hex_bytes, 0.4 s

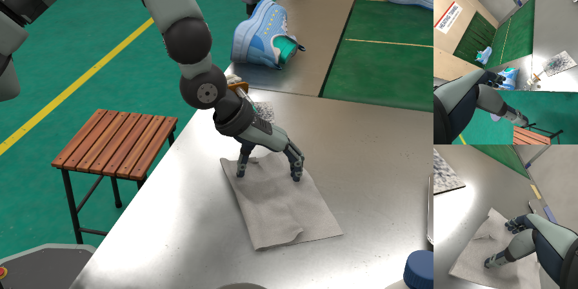R 62 530 660, 1 100 0, 100 -1 2, 78, tips 12 -6 104, 17 85 105, 4 83 105, -10 84 102. L -108 307 941, 0 100 0, -90 0 -43, 81, tips 13 10 103, 18 -89 104, 3 -89 105, -11 -90 102. Camera 543, -3 58 81, 100 5 0

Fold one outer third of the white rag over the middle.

7FF7DE80280080080000080982780F8008008007F3815800800800800800800800800800800000800800800800800800800800800800800800
